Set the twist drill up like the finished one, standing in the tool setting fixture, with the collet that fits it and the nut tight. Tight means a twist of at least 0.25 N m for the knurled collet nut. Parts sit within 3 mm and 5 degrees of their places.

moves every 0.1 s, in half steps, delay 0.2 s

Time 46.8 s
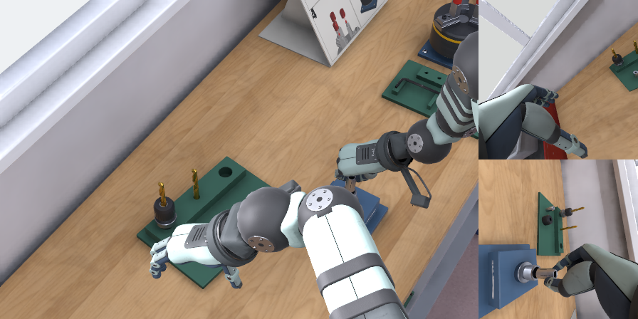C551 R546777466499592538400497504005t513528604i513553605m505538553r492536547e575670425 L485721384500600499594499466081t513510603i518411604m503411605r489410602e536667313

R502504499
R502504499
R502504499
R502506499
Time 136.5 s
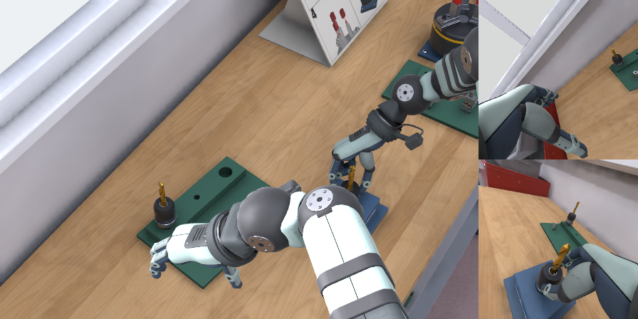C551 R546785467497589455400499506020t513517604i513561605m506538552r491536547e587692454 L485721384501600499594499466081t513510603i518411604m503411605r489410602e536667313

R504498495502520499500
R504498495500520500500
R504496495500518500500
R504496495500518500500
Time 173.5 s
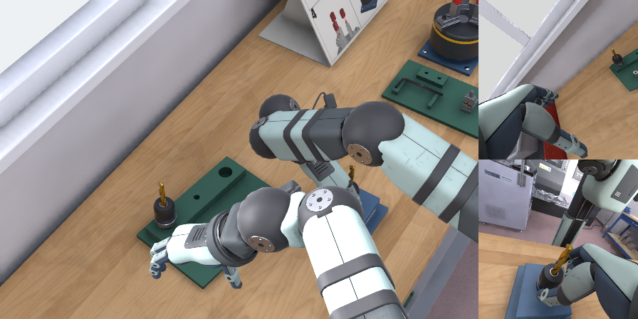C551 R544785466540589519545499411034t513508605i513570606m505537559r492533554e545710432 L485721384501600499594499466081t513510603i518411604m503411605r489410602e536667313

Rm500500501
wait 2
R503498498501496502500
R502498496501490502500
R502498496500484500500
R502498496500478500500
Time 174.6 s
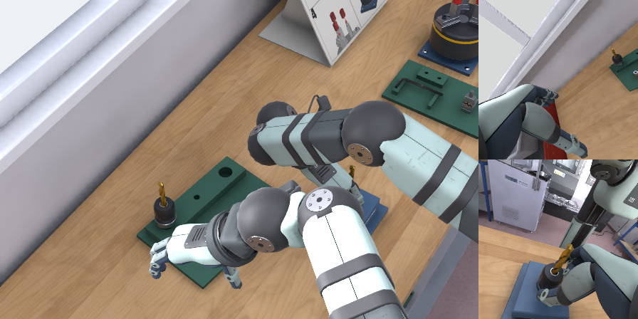C551 R544785466536590526560499420033t513507605i513570606m505536562r491534555e545707430 L485721384501600499594499466081t513510603i518411604m503411605r489410602e536667313

R504498495500462500500
R504498495500462500500
R504498495500462500500
R505498494500460500500
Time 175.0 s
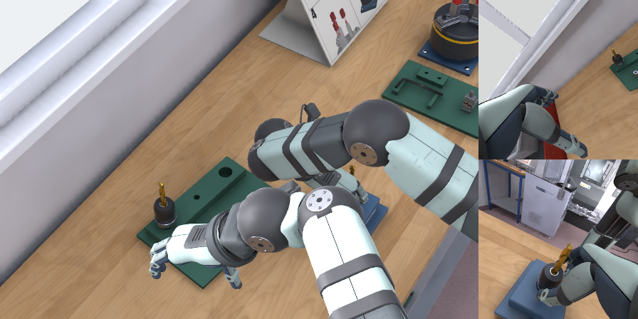C551 R544785466528589535580499440033t513507605i513570606m505536562r491534555e545702426 L485721384501600499594499466081t513510603i518411604m503411605r489410602e536667313

R504498495501460502500
R505498496501462502500
R505498496500462500500
R506498498500462500500
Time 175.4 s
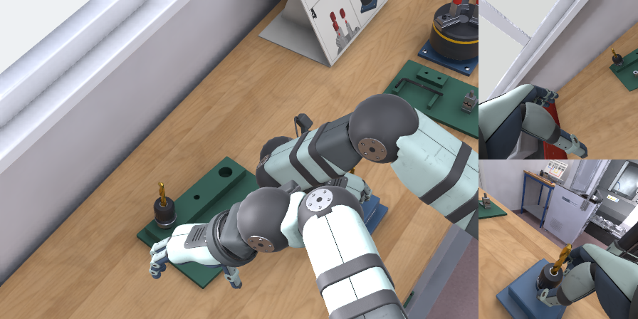C551 R544785465516589542594499465033t513507605i513570606m505536562r491534555e546696423 L485721384501600499594499466081t513510603i518411604m503411605r489410602e536667313

R503498498500462500500
R505498496500462500500
R505498496500460500500
R504498499500460500500
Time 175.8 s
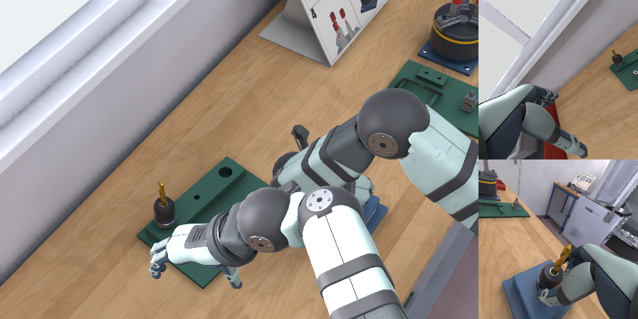C551 R544785465504589545600499493033t513507605i513570606m505536562r491534555e548691420 L485721384501600499594499466081t513510603i518411604m503411605r489410602e536667313

R504498499500462500500
R504496499500462500500
R506498498500462500500
R503498498501462502500
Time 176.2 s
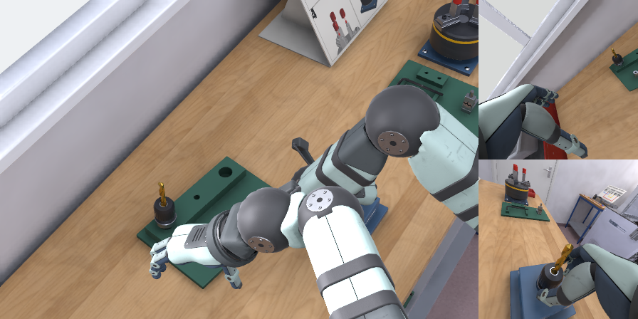C551 R544785465491590543598499522033t513507605i513570606m505536562r491534555e550686417 L485721384501600499594499466081t513510603i518411604m503411605r489410602e536667313

R504498499501460502500
R504498499500460500500
R504498499500462500500
R504498499500462500500
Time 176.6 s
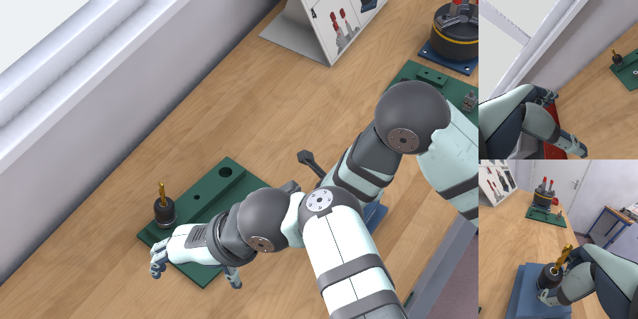C551 R545785465478589539587500549033t513507605i513570606m505536562r491534555e553683416 L485721384501600499594499466081t513510603i518411604m503411605r489410602e536667313

R504498499500462500500
R504498499500462500500
R503498500501462502500
R503498500501462502500
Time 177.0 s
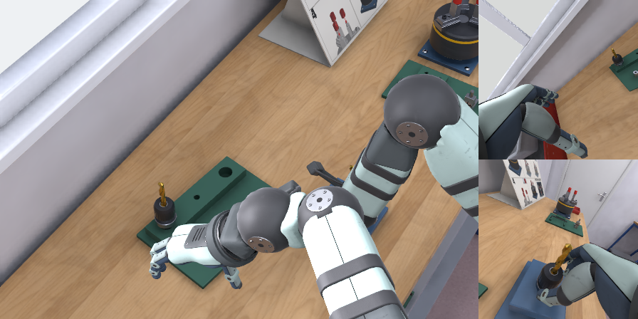C551 R545785465468590531570499572033t513508605i513570606m505536562r491534555e555680416 L485721384501600499594499466081t513510603i518411604m503411605r489410602e536667313

R503500500500462500500
R501498502500460500500
R503498500500460500500
R503498500500462500500
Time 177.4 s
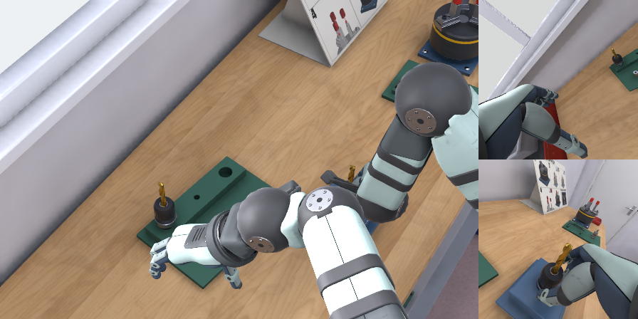C551 R545785465461589521547499588033t513508605i513570606m505536562r491534555e559679420 L485721384501600499594499466081t513510603i518411604m503411605r489410602e536667313

R503498500500462500500
R503498500500462500500
R503498500500460500500
R503498500500460500500
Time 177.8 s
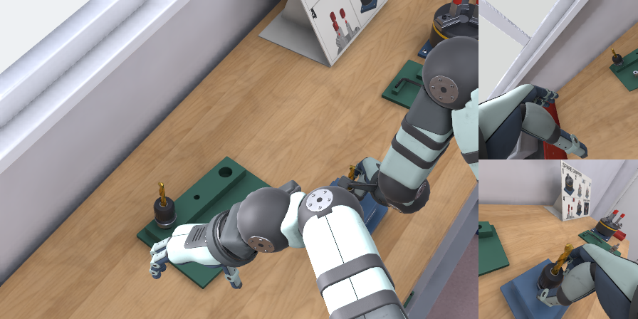C551 R545785465456590509519500598033t513508605i513570606m505536562r491534555e570677430 L485721384501600499594499466081t513510603i518411604m503411605r489410602e536667313

R503498500500460500500e616516558
R500498500500460500500e593516537
R499498498500462500500e567514522
R499498498500464500500e545512514
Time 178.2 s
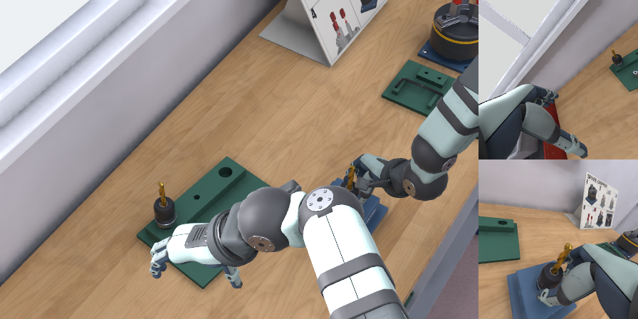C551 R546785465455589496491500600033t513508605i513570606m505536562r491534555e594678444 L485721384500600499594499466081t513510603i518411604m503411605r489410602e536667313

R499498498503468500500e523506508
R502498499503472500500e507502502
R502498499500480500500e497500500
R502498499500486500500e494500499
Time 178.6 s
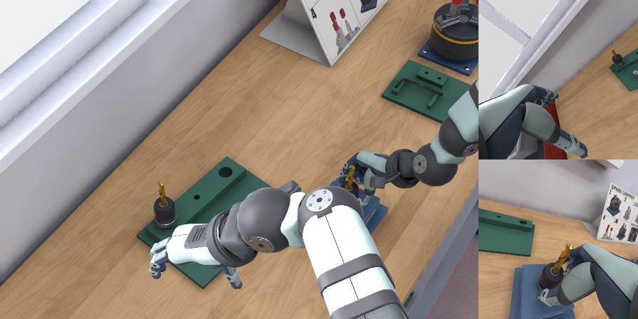C551 R546785465458589485466500594033t513508605i513570606m505536562r491534555e604680447 L485721384501600499594499466081t513510603i518411604m503411605r489410602e536667313

hold
hold
hold
Rt499504500i500499500
